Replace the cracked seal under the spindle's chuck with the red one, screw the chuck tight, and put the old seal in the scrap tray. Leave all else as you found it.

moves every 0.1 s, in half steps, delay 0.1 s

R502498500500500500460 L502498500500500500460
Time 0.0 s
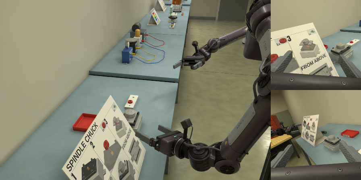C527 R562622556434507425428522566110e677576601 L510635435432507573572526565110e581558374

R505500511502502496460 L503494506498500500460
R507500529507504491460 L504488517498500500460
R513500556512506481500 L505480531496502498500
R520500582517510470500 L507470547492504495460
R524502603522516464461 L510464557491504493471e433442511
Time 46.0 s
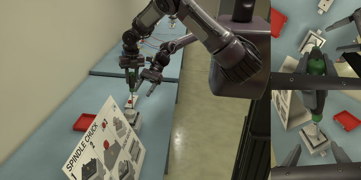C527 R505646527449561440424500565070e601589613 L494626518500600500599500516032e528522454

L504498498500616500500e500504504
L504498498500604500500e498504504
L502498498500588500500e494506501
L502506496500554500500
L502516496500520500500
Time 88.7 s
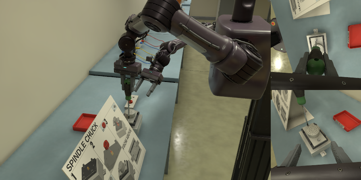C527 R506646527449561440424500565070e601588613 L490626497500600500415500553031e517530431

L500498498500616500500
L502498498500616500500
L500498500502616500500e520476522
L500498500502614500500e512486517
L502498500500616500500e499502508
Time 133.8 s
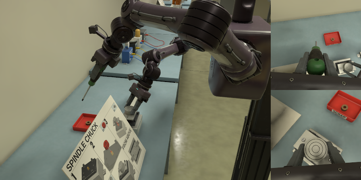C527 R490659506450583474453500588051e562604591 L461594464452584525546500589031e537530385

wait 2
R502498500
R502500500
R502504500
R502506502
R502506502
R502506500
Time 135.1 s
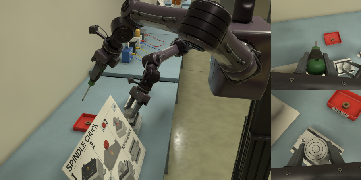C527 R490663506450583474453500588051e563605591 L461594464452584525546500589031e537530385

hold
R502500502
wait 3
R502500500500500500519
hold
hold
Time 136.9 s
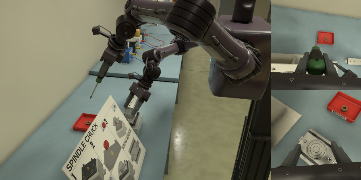C527 R491657507450582472452500588070e563603593 L466596478457588522519485597031e530527396

R532474539489478511500 L531516533523434472500e474504544
R538478546486474515500 L528518519521430472500
R537478548486474517500 L527518515519428474500
R536478546486476517500 L529520515517428474500
R534478544486476517500 L527518513515428475500e483510532
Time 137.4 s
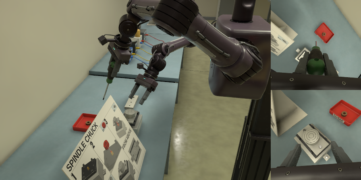C527 R499650519449572454435502576070e584596608 L475602488469594516452470583031e523527407

R528482537488480515500 L527518513513426475500e492494535
R521488526493488511500 L527518513512426477500e492494537
R513492515495494506500 L527518513508426479500e494492538
R506496503498496502500 L525518511506424479500e492498537
R500500498 L525518513506424480500e496496538
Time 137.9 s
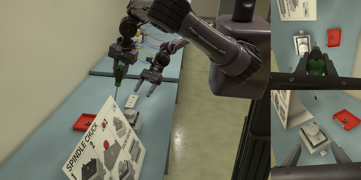C527 R506646528449562440424500565070e600587613 L482607492482598509405480526031e521527417

L527518513504424482500e494500536
L527518511500424484500e494500538
L527522511498426484500e490508537
L523528510497438486500e485520529
L518536506499454492500
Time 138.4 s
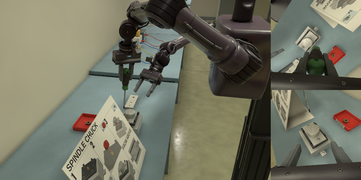C527 R506646528449561440423500564070e600587613 L489613496496600502411497455031e519527426

L510540501498472496500
L506536499
L502526498
L502516498502500500500
L502508498
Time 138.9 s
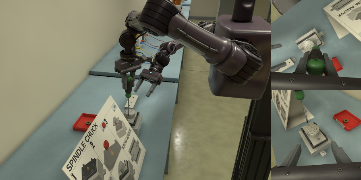C527 R505646528449562440424500564070e600587613 L491623497500600500423500436031e515533429

L502502496
hold
hold
R502498498
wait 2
R502498496 L502498496
hold
R500498496
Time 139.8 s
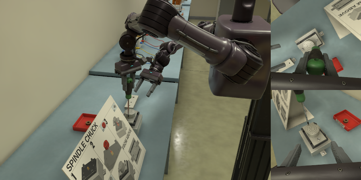C527 R506646528449562440424500564070e600587613 L491624497500600500424500436031e515534428

hold
hold
L499504494
L497508490
L499508492
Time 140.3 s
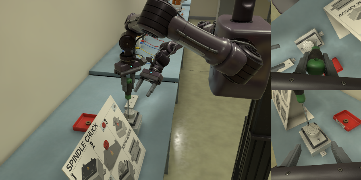C527 R505646528449561440424500564070e600587613 L490625497500600500424500436031e515534428

L502508496
L502508498
L502510498
hold
hold
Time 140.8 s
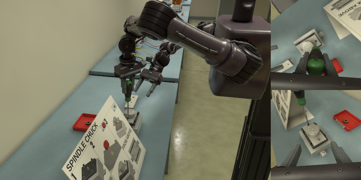C527 R506646528449561440424500564070e600587613 L490627496500600500424500436031e514536428

hold
L500504498498548500500e505488513
L500504498498596500500
R502500498 L502504498500612502500e515476516
L502504498500614502500
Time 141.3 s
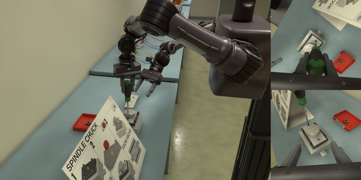C527 R505646527449562440424500564070e600587613 L490627496500600500403500477031e515533430

L500504498500614500500
L500504498500614498500e514476518
L500504500500614498500
L502504500500614500500
L504504500500616500500e505494511
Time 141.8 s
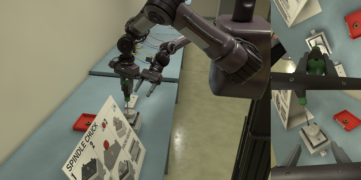C527 R505646527449562440424500564070e600587613 L489627497500600500434500575031e520526433

L504504500500614500500e498504504
L504504500500614498500e496508504
L504504500500614498500
L506504499500614498500e499502506
L506504499500616498500e494508501
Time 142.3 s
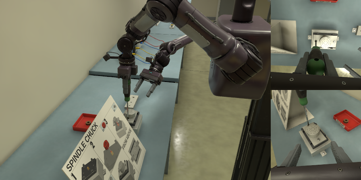C527 R505646527449562440424500564070e600587613 L489627498499600500536501593031e522524435

L506504499500616498500e496504504
L506504497500614498500e498504504
L508504497500614498500e497504506
L508504497498614498500e499500508
L508504497498614498500e497504506
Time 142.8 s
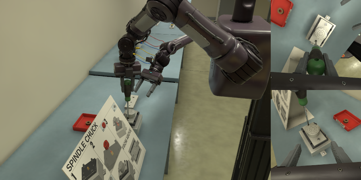C527 R505646527449562440424500564070e600587613 L490627498499600500599501510031e522524435

L507504495498614498500e496506502
L507504493498614498500e500502504
L505502492500606498500e498504502
L505494494498566500500e500502502
L504486496498516500500
